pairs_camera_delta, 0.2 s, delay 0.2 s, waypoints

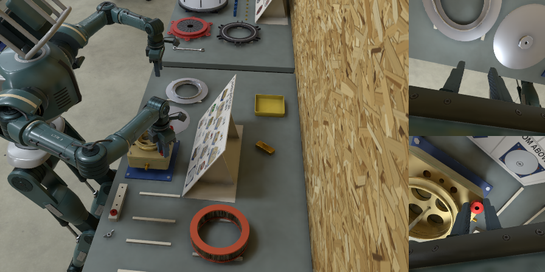R -149 56 1517, 2 73 69, 65 51 -56, 24. L -199 -287 1824, 1 73 69, -11 68 -72, 43. Base. Camera 2019, -1 -73 -68

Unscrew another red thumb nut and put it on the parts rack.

R: position x=+0 y=-7 z=-7 rotation rx=-0.2 ry=+0.4 rz=+0.5 grip=-24 | L: position x=+1 y=-1 z=+0 rotation rx=-0.8 ry=-0.1 rz=-0.1 | base forward=-1 left=+0 turn_left=+0.0
